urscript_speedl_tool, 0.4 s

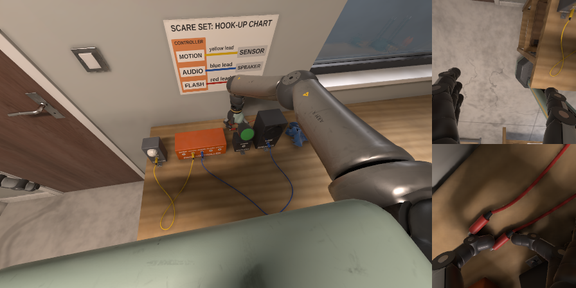R 111 662 567, 3 100 -3, 91 -4 -42, 23, tips 0 -23 129, 23 102 129, 0 18 131, -23 99 132. L -503 328 96, 0 100 0, 99 0 17, 126, tips 0 76 145, 23 -74 147, 0 -74 147, -23 -74 147. Base. Head -10 55. Camera 664, 0 82 57, 100 0 0

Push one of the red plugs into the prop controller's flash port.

speedl(in_tool([0.000, 0.000, 0.000, 0.00, 0.00, 0.00]), a=5) # right
rq_move(234) # right
set_thumb([0.000, 0.009, 0.001]) # right
set_index([0.000, 0.000, 0.000]) # right
set_middle([0.000, -0.014, 0.000]) # right
set_ring([0.000, 0.000, 0.000]) # right
speedl(in_tool([0.000, 0.000, 0.000, 0.00, 0.00, 0.00]), a=5) # left
rq_move(0) # left
set_thumb([0.000, 0.000, 0.000]) # left
set_index([0.000, 0.000, 0.000]) # left
set_middle([0.000, 0.000, 0.000]) # left
set_ring([0.000, 0.000, 0.000]) # left
set_base([0.000, 0.000, 0.000])
set_head([0.00, 0.00])
